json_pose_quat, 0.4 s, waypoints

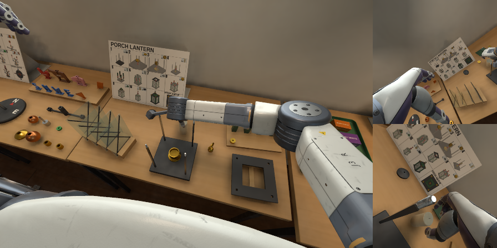R 542 137 866, 6 -16 -98, 94 33 0, 35, tips 15 12 124, 15 81 125, 6 43 74, -10 40 66, -21 39 60. L 358 485 1269, 0 0 -100, -100 0 0, 96, tips 15 12 123, 21 -106 124, 4 -106 125, -13 -107 122, -28 -104 102. Base. Head 14 55. Camera 120 17 1452, 56 14 -82, 24 -97 0
{"right": {"position": [0.542, 0.137, 0.866], "rotation": [0.072, 0.578, 0.812, -0.048], "gripper": 0.035, "thumb": [0.015, 0.012, 0.124], "index": [0.015, 0.081, 0.125], "middle": [0.006, 0.043, 0.074], "ring": [-0.010, 0.040, 0.066], "little": [-0.021, 0.039, 0.060]}, "left": {"position": [0.358, 0.485, 1.269], "rotation": [0.000, 0.707, -0.707, 0.000], "gripper": 0.096, "thumb": [0.015, 0.012, 0.123], "index": [0.021, -0.106, 0.124], "middle": [0.004, -0.106, 0.125], "ring": [-0.013, -0.107, 0.122], "little": [-0.028, -0.104, 0.102]}, "base": [0.000, 0.000, 0.000], "head": [0.240, 0.961]}

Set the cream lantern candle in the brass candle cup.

{"right": {"position": [0.543, 0.134, 0.825], "rotation": [0.071, 0.577, 0.812, -0.049], "thumb": [0.015, 0.012, 0.125], "middle": [0.006, 0.044, 0.075], "little": [-0.021, 0.039, 0.059]}}
